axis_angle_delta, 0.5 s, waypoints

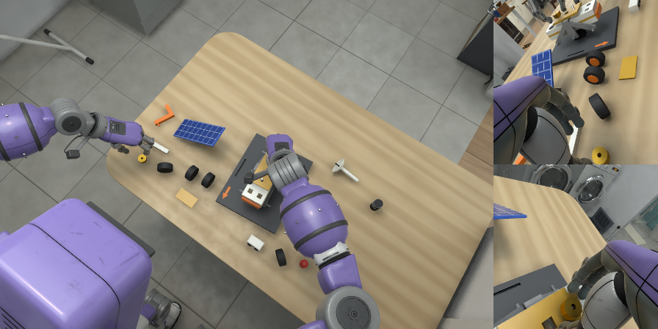R 603 -5 116, -1 -1 -100, 81 59 -1, 36, tips 15 22 124, 24 73 125, 7 73 126, -10 40 63. L 422 329 78, 1 1 -100, -64 76 0, 38, tips 15 -20 124, 24 -73 126, 6 -73 125, -10 -41 66. Base. Camera 271 -150 1058, 28 19 -94, 58 -82 0

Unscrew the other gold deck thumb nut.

right position: 0.2 0.1 0.0; rotation: 0.00 0.00 -1.00 58.9; gripper: 3.6; thumb: 0.0 0.0 0.0; index: 0.0 0.0 0.0; middle: 0.0 0.0 0.0; ring: 0.0 0.0 0.2
left position: 0.0 0.0 0.0; thumb: 0.0 -0.1 0.0; index: 0.0 0.1 0.0; middle: 0.0 0.0 0.0; ring: 0.0 0.0 0.0
base: 0.0 0.0 0.0
